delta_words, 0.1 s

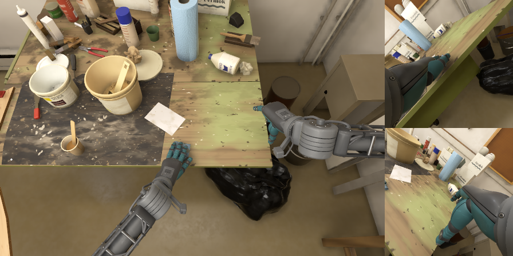R 203 649 342, -7 98 20, -33 -21 92, 72, tips 15 -13 123, 15 106 124, 6 43 74, -10 40 66. L -92 816 235, -5 98 19, -29 17 -94, 30, tips 56 -104 75, 27 -144 97, 4 -153 101, -18 -145 98. Base. Camera 1587, -3 89 46, 100 4 0

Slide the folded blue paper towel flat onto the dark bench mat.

R near 1 close 1t500500500i500500500m500500500r500500499 L left 7 down 8 near 3 tipnear 3 close 15t500500500i500500500m500514514r500500500 B500500500
